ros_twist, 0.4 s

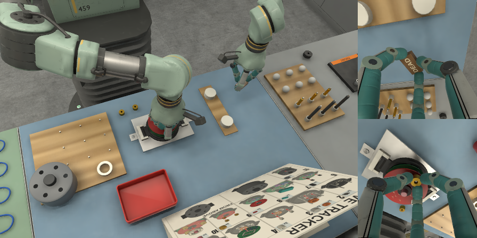R 524 68 61, 0 0 -100, 18 -98 0, 13, tips 0 -17 146, 12 7 145, -11 7 145. L 454 357 80, 0 0 -100, -94 -35 -1, 27, tips 0 7 146, 26 -12 148, -26 -11 148. Base. Camera 845 -93 721, -44 27 -86, 40 91 8

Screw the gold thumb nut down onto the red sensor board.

right_twist: {linear: {x: -0.003, y: 0.001, z: 0.001}, angular: {x: 0.00, y: 0.00, z: -2.08}}
right_gripper: {position: 0.000}
right_thumb: {thumb_x: 0.000, thumb_y: 0.003, thumb_z: -0.001}
right_index: {index_x: 0.000, index_y: 0.000, index_z: 0.000}
right_middle: {middle_x: 0.000, middle_y: 0.000, middle_z: 0.000}
left_twist: {linear: {x: 0.000, y: 0.001, z: 0.000}, angular: {x: 0.00, y: 0.00, z: 0.00}}
left_gripper: {position: 0.011}
left_thumb: {thumb_x: 0.000, thumb_y: 0.000, thumb_z: 0.000}
left_index: {index_x: 0.000, index_y: 0.000, index_z: 0.000}
left_middle: {middle_x: 0.000, middle_y: 0.000, middle_z: 0.000}
cmd_vel: {linear: {x: 0.000, y: 0.000}, angular: {z: 0.000}}
